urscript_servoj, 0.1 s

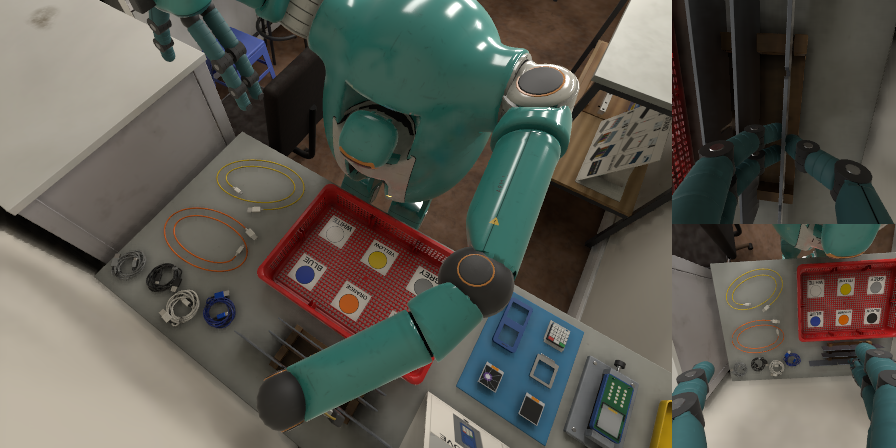R joints 128 63 -66 93 129 -115 -19, 341 -148 1310, 0 0 -100, 0 100 0, 126, tips 0 -75 146, 12 74 147, -12 74 147. L joints 90 31 -89 46 -77 81 32, 580 150 873, -10 1 -99, 99 1 -10, 0, tips 0 7 145, 12 -7 146, -12 -7 147. Torso joints 486. Base. Camera 558 209 1620, -37 -26 -89, -56 83 -1
servoj([2.2270, 1.0915, -1.1600, 1.6215, 2.2559, -2.0123, -0.3350]) # right
rq_move(0) # right
set_thumb([0.000, -0.075, 0.146]) # right
set_index([0.012, 0.074, 0.147]) # right
set_middle([-0.012, 0.074, 0.147]) # right
servoj([1.5729, 0.5363, -1.5482, 0.8104, -1.3454, 1.4156, 0.5654]) # left
rq_move(255) # left
set_thumb([0.000, 0.007, 0.145]) # left
set_index([0.012, -0.007, 0.146]) # left
set_middle([-0.012, -0.007, 0.147]) # left
set_torso([0.486])
set_base([0.000, 0.000, 0.0000])

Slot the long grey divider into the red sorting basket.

servoj([1.5832, 0.5481, -1.5459, 0.8287, -1.3427, 1.4242, 0.5744]) # left
set_thumb([0.000, -0.024, 0.124]) # left
set_index([0.012, 0.017, 0.132]) # left
set_middle([-0.012, 0.019, 0.132]) # left
set_base([0.000, 0.000, -0.0001])
